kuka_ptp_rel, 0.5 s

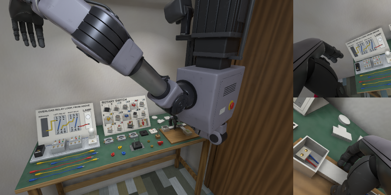R joints -13 -3 112 -14 -63 21, 408 -289 36, 2 1 -100, 94 -33 1, 40, tips 15 19 124, 23 74 126, 5 74 125, -11 40 64, -27 37 58. L joints 12 129 59 -45 86 156, 371 564 739, 0 0 -100, -100 0 0, 96, tips 15 12 123, 26 -105 124, 5 -106 125, -16 -106 122, -40 -102 103. Torso joints 697. Base. Camera -294 642 746, 70 -62 -35, -66 -75 1

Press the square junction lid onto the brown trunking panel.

R: PTP_REL {A1 1.31, A2 0.65, A3 2.44, A4 0.85, A5 -3.69, A6 -0.67}
R: GRIP(51.9)
R: SET_thumb({thumb_x -0.6, thumb_y -6.4, thumb_z 0.0})
R: SET_index({index_x 0.6, index_y 7.6, index_z 0.0})
R: SET_middle({middle_x 0.0, middle_y 8.8, middle_z 0.0})
